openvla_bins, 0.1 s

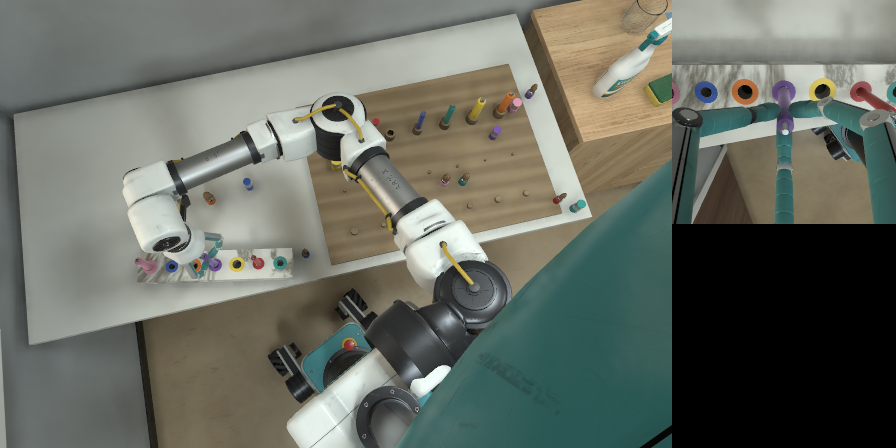R -292 75 1107, 1 25 97, 88 45 -13, 9, tips 0 -10 199, 10 6 199, -9 6 199. Base. Camera 1212, 0 -26 -97

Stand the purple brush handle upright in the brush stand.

128 128 128 128 128 128 0 128 128 128 128 129 128 128 128 128 128 128 128
